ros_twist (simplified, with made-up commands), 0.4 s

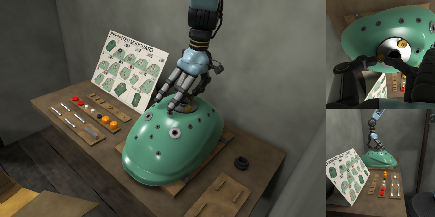R 746 -128 212, 0 0 -100, -99 17 0, 16, tips 0 -21 158, 30 121 160, 0 18 160, -30 124 157. Base. Camera 148 -490 626, 64 52 -57, 66 -74 7

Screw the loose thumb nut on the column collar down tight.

twist: {linear: {x: 0.000, y: 0.001, z: -0.002}, angular: {x: 0.00, y: -0.01, z: -0.87}}
gripper: {position: 0.000}
thumb: {thumb_x: 0.000, thumb_y: -0.003, thumb_z: -0.004}
index: {index_x: 0.000, index_y: -0.007, index_z: 0.006}
middle: {middle_x: 0.000, middle_y: -0.003, middle_z: -0.006}
ring: {ring_x: 0.000, ring_y: -0.009, ring_z: 0.007}
cmd_vel: {linear: {x: 0.000, y: 0.000}, angular: {z: 0.000}}
